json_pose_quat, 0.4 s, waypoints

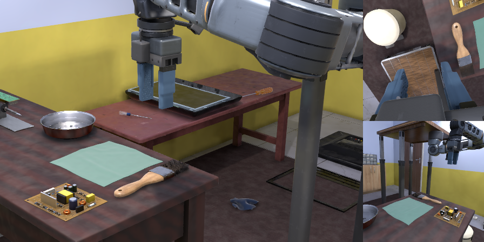R 629 -271 1004, 0 0 -100, -12 -99 0, 52. Camera 1403 525 1355, -69 -64 -34, -69 72 2
{"arm": {"position": [0.629, -0.271, 1.004], "rotation": [0.002, -0.998, 0.061, 0.002], "gripper": 0.052}}

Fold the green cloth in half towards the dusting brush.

{"arm": {"position": [0.564, -0.400, 0.966], "rotation": [-0.001, -0.987, 0.161, 0.002], "gripper": 0.018}}
